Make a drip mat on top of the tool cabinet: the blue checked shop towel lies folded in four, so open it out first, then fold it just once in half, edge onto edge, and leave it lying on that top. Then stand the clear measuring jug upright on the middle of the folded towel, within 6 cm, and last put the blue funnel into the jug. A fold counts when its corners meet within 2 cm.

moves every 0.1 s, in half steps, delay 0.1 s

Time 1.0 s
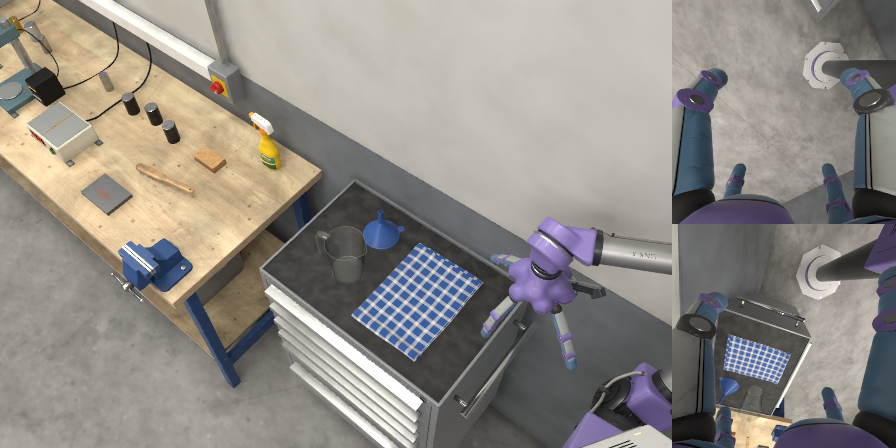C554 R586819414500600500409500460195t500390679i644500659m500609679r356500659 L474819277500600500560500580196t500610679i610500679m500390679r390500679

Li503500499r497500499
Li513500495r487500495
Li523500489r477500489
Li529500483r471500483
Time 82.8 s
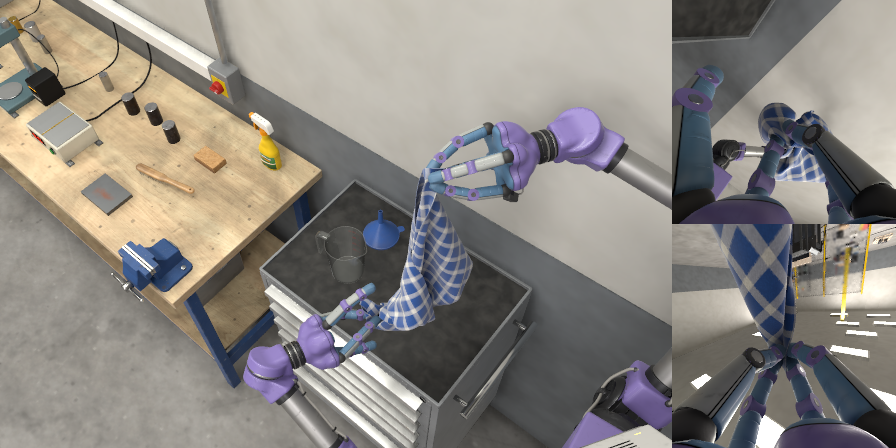C554 R532719431404504474513422439000t500491681i514502682m502510683r487498681 L498836420589507546454511588000t500510682i615500677m500491683r384500677

L506526494497506497500
R500498500501500502500 L502510499
R500498500
hold
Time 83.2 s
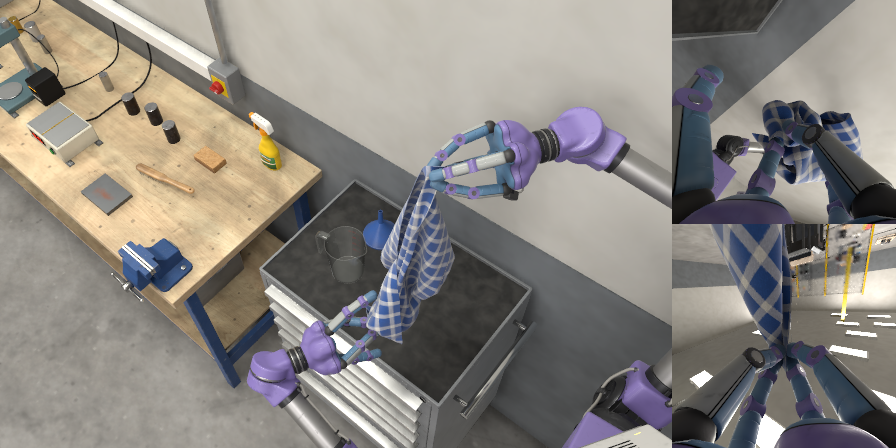C554 R532718431403503475514423438000t500491681i514502682m502510683r488498681 L500840419590505543457514589000t500510682i615500677m499491683r384500677

hold
hold
hold
hold
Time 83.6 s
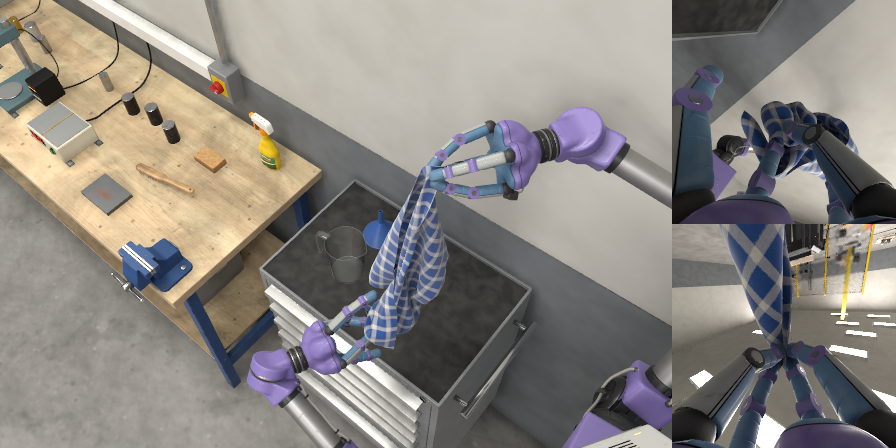C554 R532718431403503475514423438000t500491681i514502682m502510683r488498681 L500840419590505542457514589000t500510682i615500677m499491683r384500677

hold
hold
hold
hold
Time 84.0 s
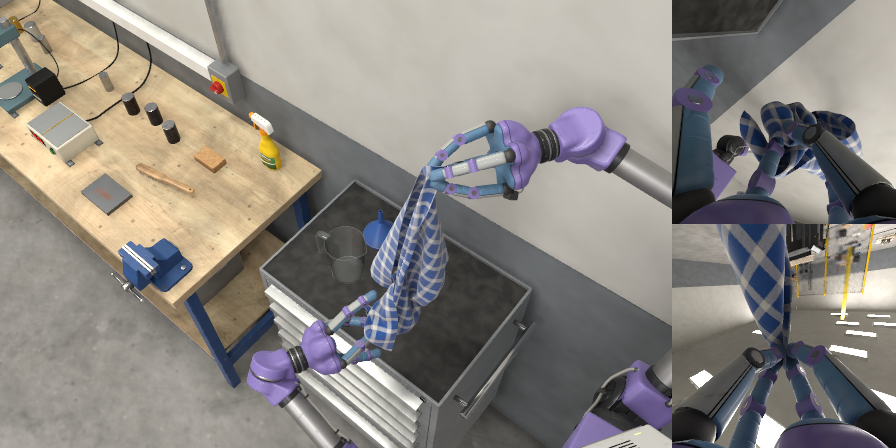C554 R532718431403503475514423438000t500491681i514502682m502510683r488498681 L500840419590505542457514589000t500510682i615500677m499491683r384500677

hold
hold
hold
hold
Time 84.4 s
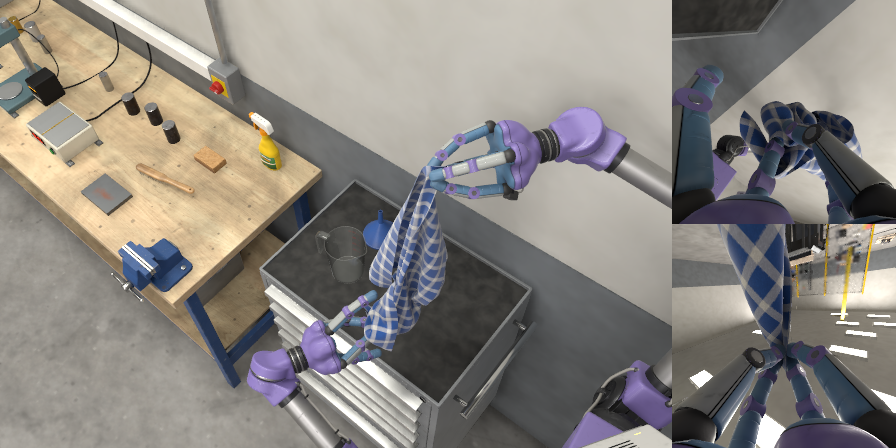C554 R532718431403503475514423438000t500491681i514502682m502510683r488498681 L500840419590505542457514589000t500510682i615500677m499491683r384500677

hold
hold
hold
L500500500
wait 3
Lt500481489
Lt500488492i507500497m501518490r494500497
Lt500507498i520500489m501498497r480500489
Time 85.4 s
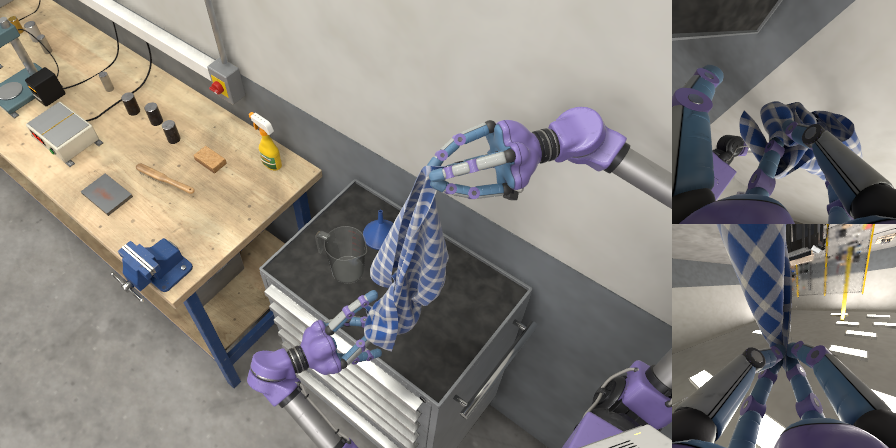C554 R532718431403503475514423438000t500491681i514502682m502510683r488498681 L500840419590505542457514589000t500510682i615500677m499491683r384500677

Lt500515497i519500489m501482498r478500487
Lt500519500i520500487m501480496r479500486
Lt500514499i516500488m502478496r486500490
Lt500505500m501486497r491500493
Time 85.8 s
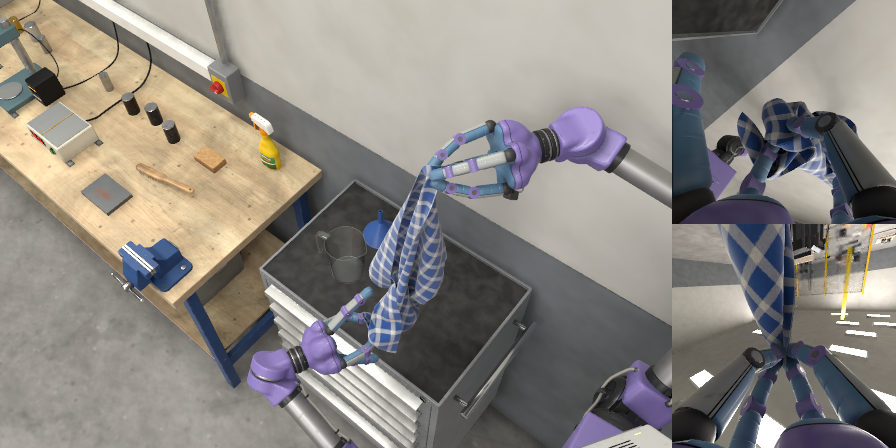C554 R532718431403502475514423438000t500491681i514502682m502510683r487498681 L500840419590505543457514589023t500523679i635500666m499481680r363500665

Lm500496500
Lt500499500m500502502
hold
hold
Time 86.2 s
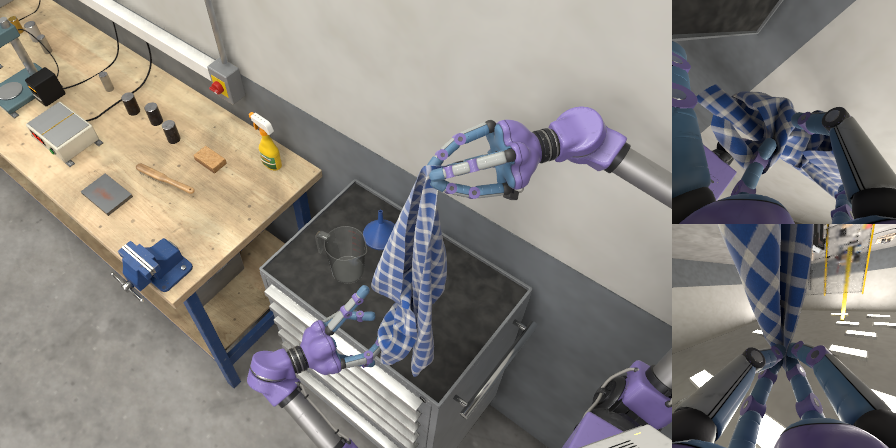C554 R532718431403502475514423438000t500491681i514502682m502510683r487498681 L500840419590505543457514589040t500528679i646500658m500469678r354500657

hold
hold
hold
hold
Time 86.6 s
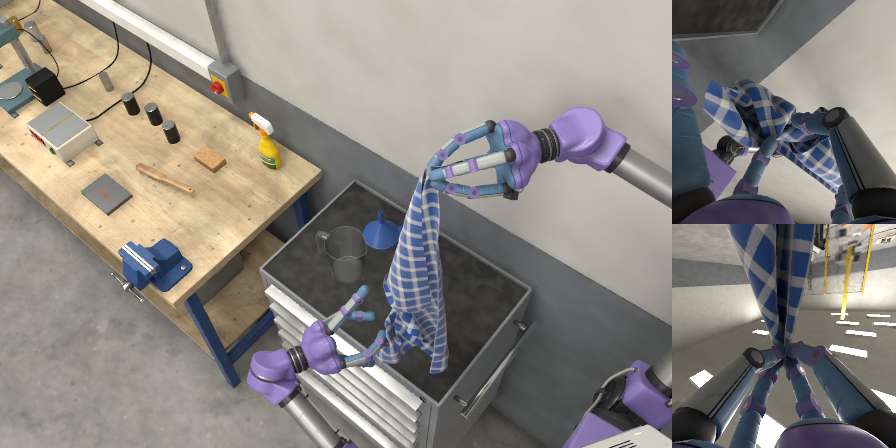C554 R532718431403502475514423438000t500491681i514502682m502510683r487498681 L500840419590505543457514589036t500528679i646500658m500473679r354500657

hold
hold
hold
hold
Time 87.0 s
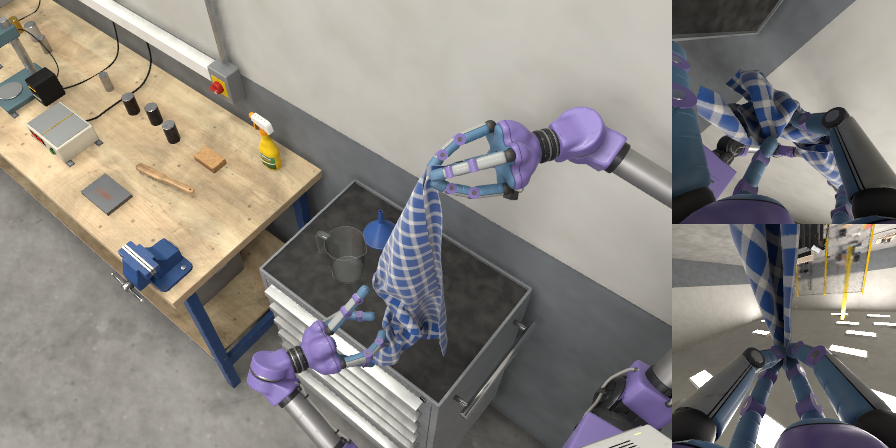C554 R532718431403502475514423438000t500491681i514502682m502510683r487498681 L500840419590505543457514589036t500528679i646500658m500473679r354500657

hold
hold
L481500492t500507500m500493500
L465498483499498502500
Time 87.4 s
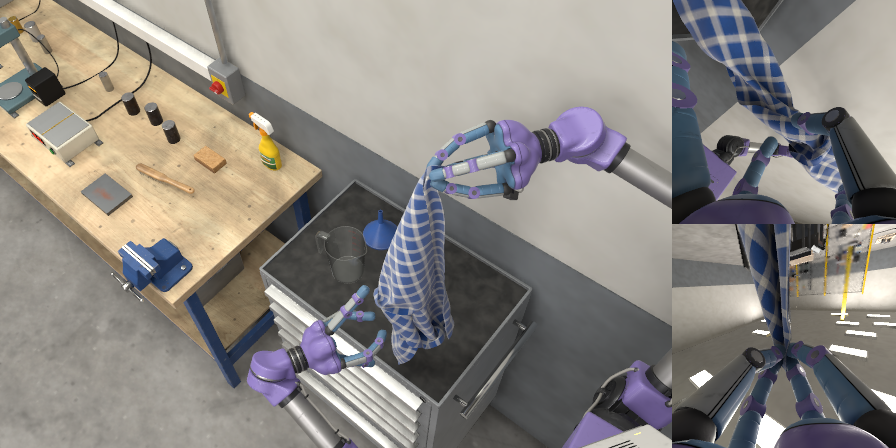C554 R532718431403502475514423438000t500491681i514502682m502510683r487498681 L500840419590505543457514589036t500528679i646500657m500473679r354500657

L455498478499496502500
L456498478499494502500m500497500
L454496480497494503500
L454496480497494503500
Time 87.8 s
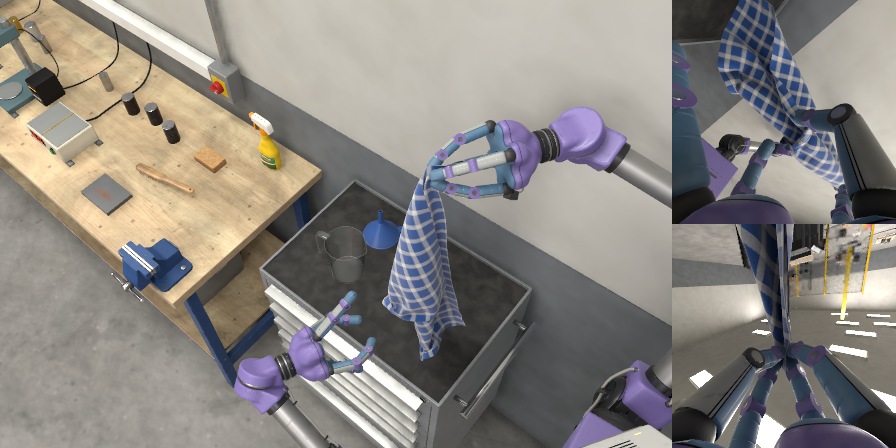C554 R532718431403502475514423438000t500491681i514502682m502510683r487498681 L491840415589507545455514588049t500535679i646500657m500466679r354500657

L460496481499496502500
L467500486499496502500
L481500492
hold
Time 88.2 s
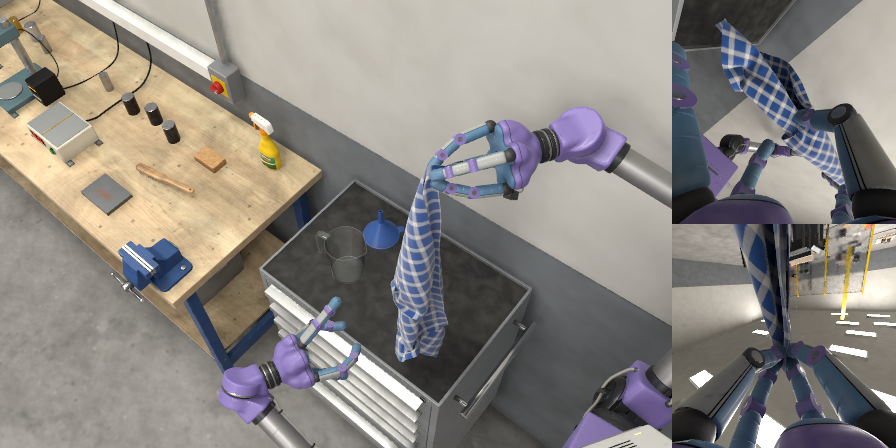C554 R532718431403502475514423438000t500491681i514502682m502510683r487498681 L483839411587509548451514586050t500535679i646500657m500466679r354500657

L500498500
hold
hold
hold
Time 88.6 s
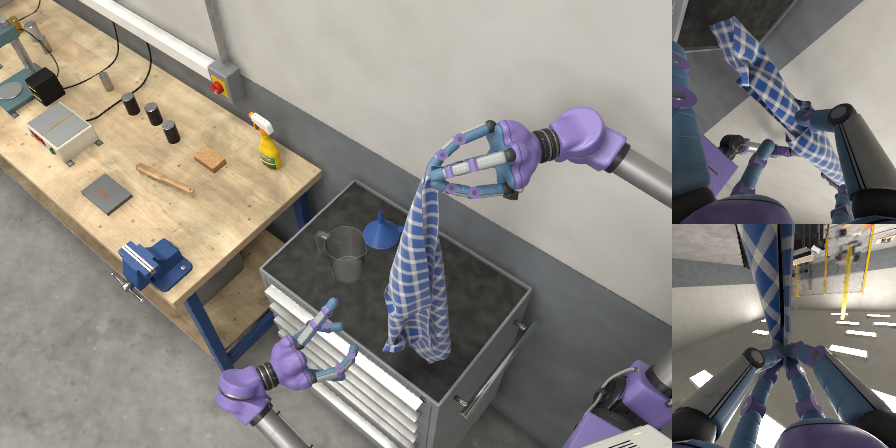C554 R532718431403502475514423438000t500491681i514502682m502510683r487498681 L482839410587509548451514586050t500535679i646500657m500466679r354500657

hold
hold
hold
hold
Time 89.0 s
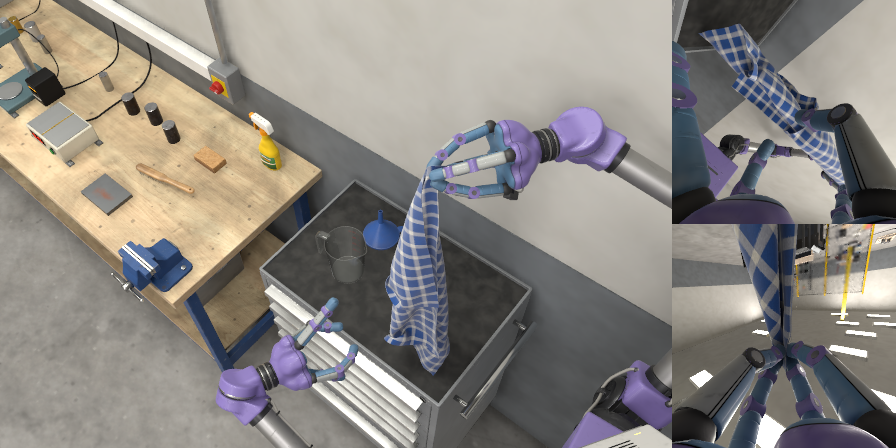C554 R532718431403502475514423438000t500491681i514502682m502510683r487498681 L482839410587509548451514586050t500535679i646500657m500466679r354500657

hold
hold
hold
hold
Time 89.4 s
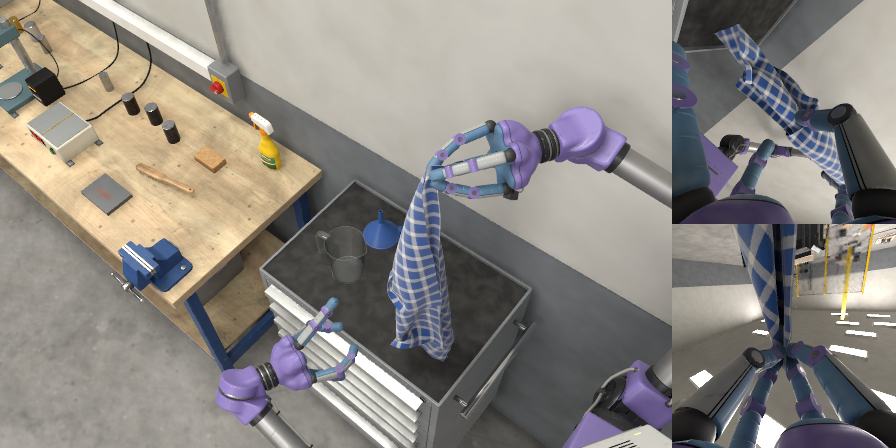C554 R532718431403502475514423438000t500491681i514502682m502510683r487498681 L482839410587509548451514586050t500535679i646500657m500466679r354500657

hold
hold
hold
hold
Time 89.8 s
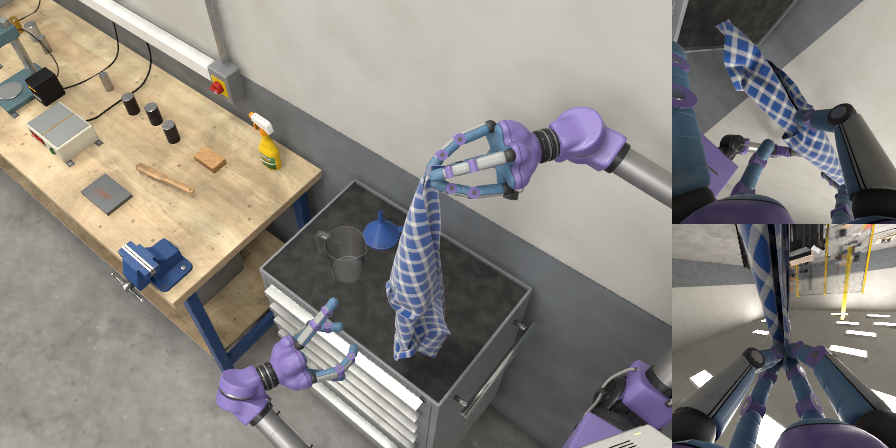C554 R532718431403502475514423438000t500491681i514502682m502510683r487498681 L482839410587509548451514586050t500535679i646500657m500466679r354500657

hold
hold
hold
hold
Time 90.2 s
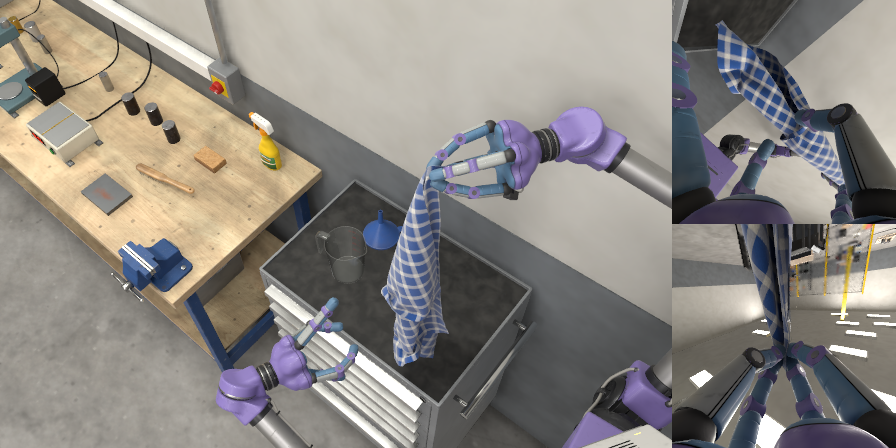C554 R532718431403502475514423438000t500491681i514502682m502510683r487498681 L482839410587509548451514586050t500535679i646500657m500466679r354500657

hold
hold
hold
hold
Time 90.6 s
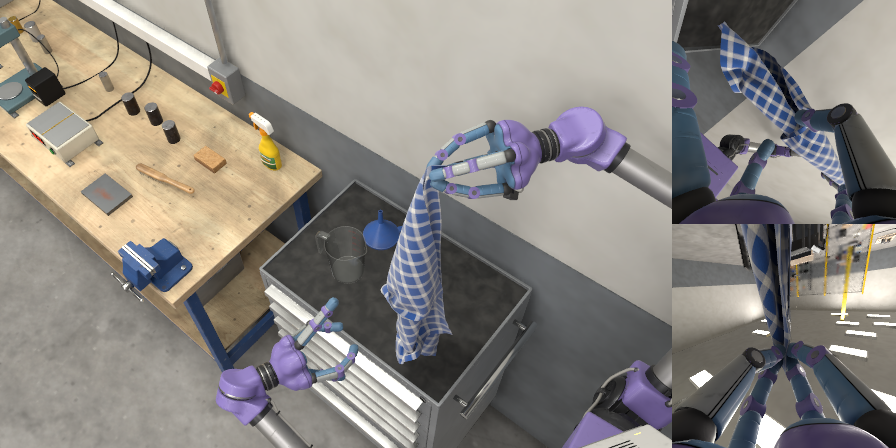C554 R532718431403502475514423438000t500491681i514502682m502510683r487498681 L482839410587509548451514586050t500535679i646500657m500466679r354500657

hold
hold
hold
hold
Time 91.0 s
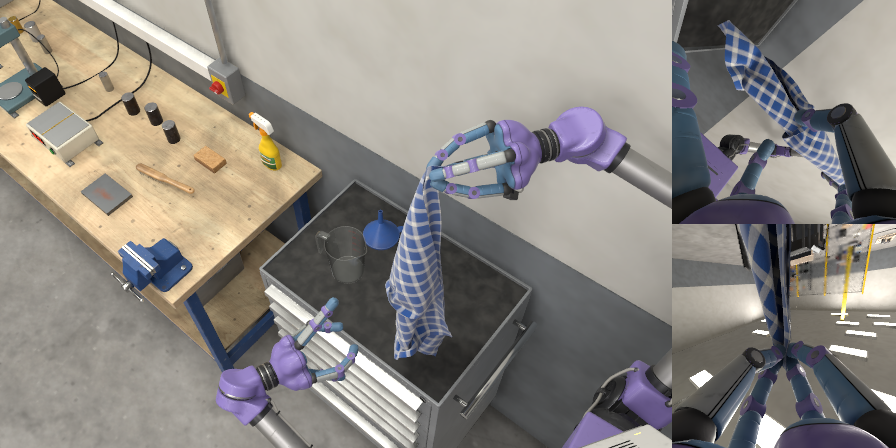C554 R532718431403502475514423438000t500491681i514502682m502510683r487498681 L482839410587509548451514586050t500535679i646500657m500466679r354500657

hold
hold
hold
hold
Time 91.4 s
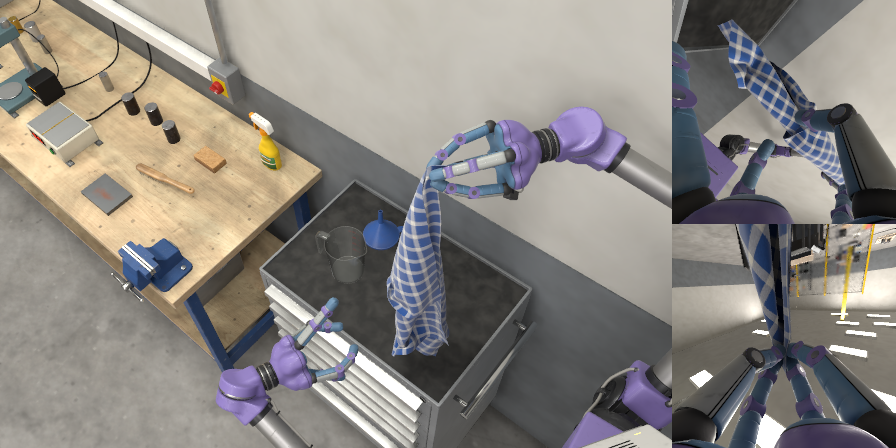C554 R532718431403502475514423438000t500491681i514502682m502510683r487498681 L482839410587509548451514586050t500535679i646500657m500466679r354500657

hold
hold
hold
hold
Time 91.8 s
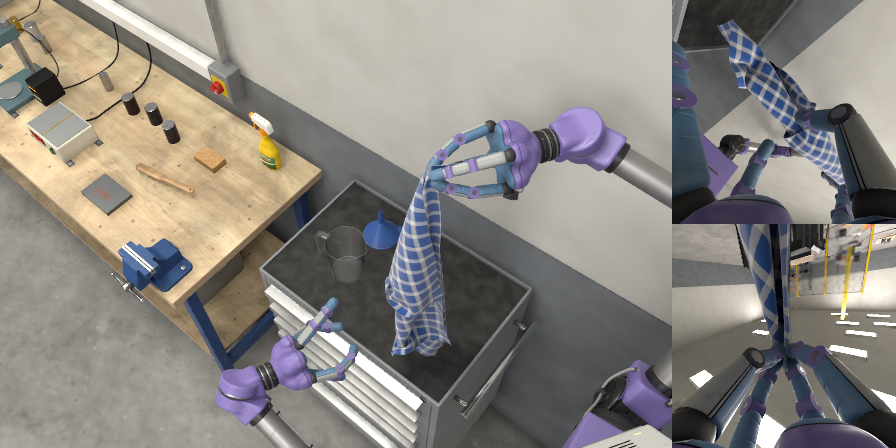C554 R532718431403502475514423438000t500491681i514502682m502510683r487498681 L482839410587509548451514586050t500535679i646500657m500466679r354500657

hold
hold
hold
hold
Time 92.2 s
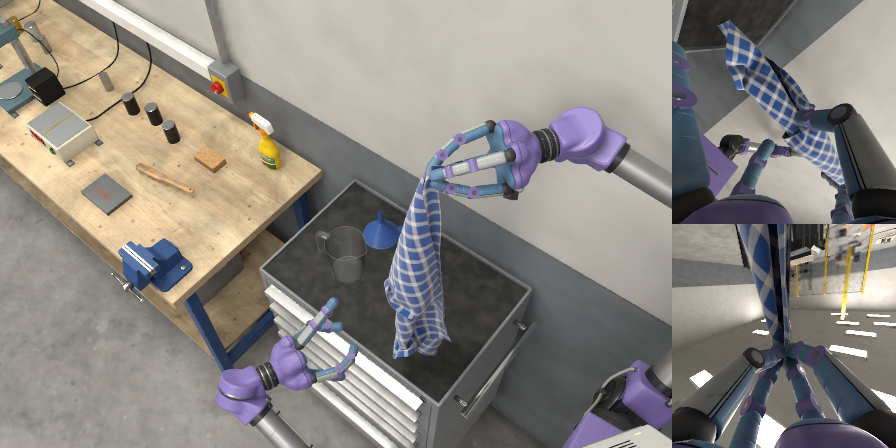C554 R532718431403502475514423438000t500491681i514502682m502510683r487498681 L482839410587509548451514586050t500535679i646500657m500466679r354500657

hold
hold
hold
hold
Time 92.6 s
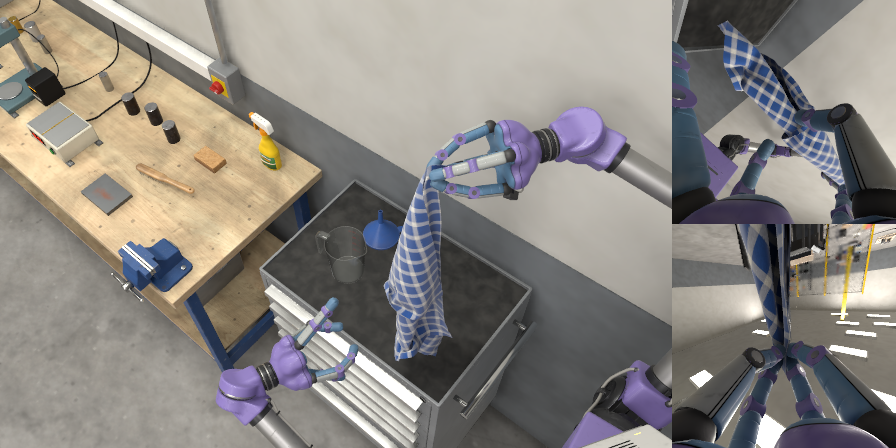C554 R532718431403502475514423438000t500491681i514502682m502510683r487498681 L482839410587509548451514586050t500535679i646500657m500466679r354500657

hold
hold
hold
Rr523502486
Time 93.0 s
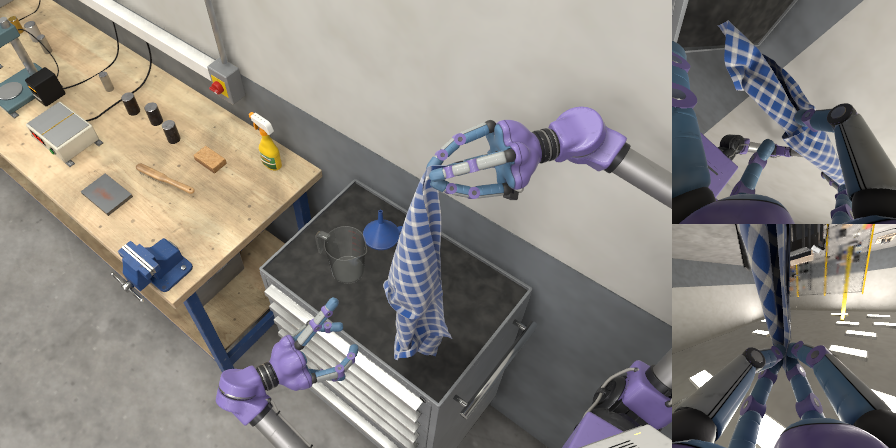C554 R532718431403502475514423438000t500491681i514502682m502510683r487498681 L482839410587509548451514586050t500535679i646500657m500466679r354500657

hold
hold
hold
hold
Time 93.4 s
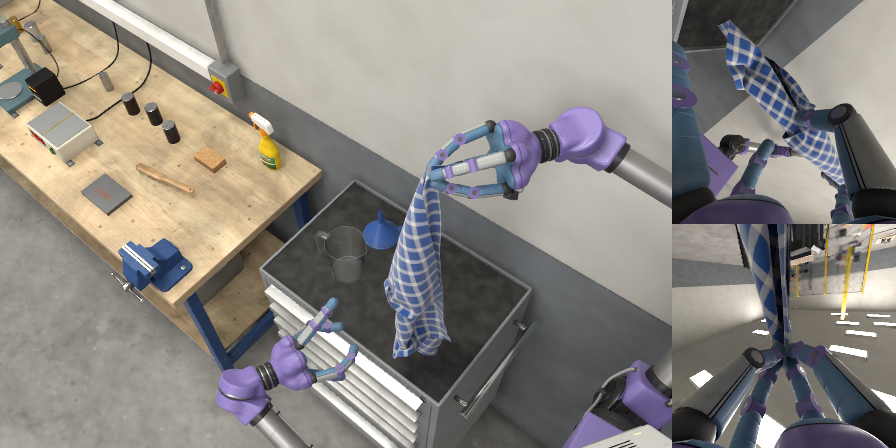C554 R532718431403502475514423438000t500491681i514502682m502510683r487498681 L482839410587509548451514586050t500535679i646500657m500466679r354500657

hold
hold
hold
hold
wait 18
